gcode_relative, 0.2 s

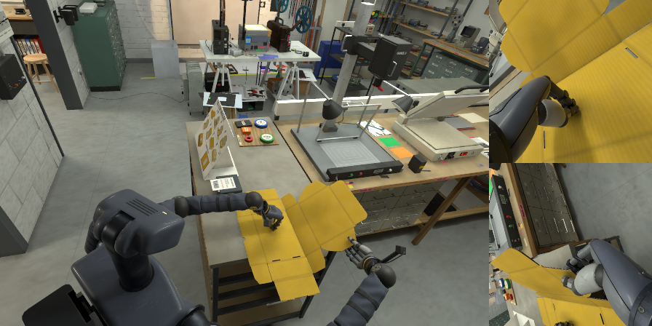R 734 -330 985, 41 90 -16, 51 -37 -77, 5, tips 15 34 124, 21 55 126, 4 54 125, -12 55 122, -28 57 109. L 639 -28 877, 1 0 -100, -87 48 -1, 0, tips 14 -48 121, 22 -49 125, 7 -49 125, -12 -51 122, -27 -53 110. Base. Camera -61 -377 1860, 61 48 -63, 66 -75 8

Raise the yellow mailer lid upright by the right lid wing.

T1 G91 G1 X0.0 Y0.0 Z0.0 A0.0 B0.0 C0.0 S0.1
T1 M100 (thumb) 0.1 2.5 0.0
T1 M100 (index) 0.0 -1.5 0.0
T1 M100 (middle) 0.0 -1.6 0.1
T1 M100 (ring) 0.0 -1.6 0.0
T1 M100 (little) 0.0 -1.6 0.0
T2 G91 G1 X0.0 Y0.0 Z0.0 A0.0 B0.0 C0.0 S0.2
